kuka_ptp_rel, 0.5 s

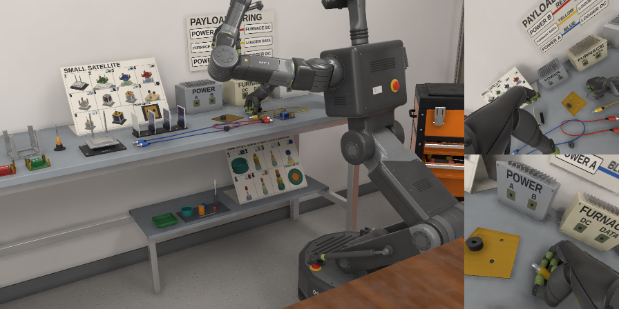R joints 83 3 -82 85 -144 80 -85, 562 125 796, 4 27 -96, 99 -15 0, 5, tips 18 30 106, 19 57 107, 6 43 72, -10 40 65, -21 39 58. L joints 117 62 -60 109 86 -105 44, 452 300 1112, 0 0 -100, -100 1 0, 96, tips 15 12 123, 21 -106 124, 4 -106 125, -13 -107 122, -28 -104 102. Torso joints 180. Base. Camera -1069 1425 1341, 76 -56 -33, -60 -80 -4

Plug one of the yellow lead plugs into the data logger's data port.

R: GRIP(0.0)
R: SET_thumb({thumb_x 0.4, thumb_y 5.0, thumb_z -2.7})
R: SET_index({index_x 1.8, index_y -6.7, index_z -4.6})
R: SET_middle({middle_x 0.1, middle_y 0.3, middle_z -4.8})
R: SET_ring({ring_x 0.1, ring_y -0.1, ring_z -4.6})
R: SET_little({little_x 1.2, little_y 1.0, little_z -3.3})
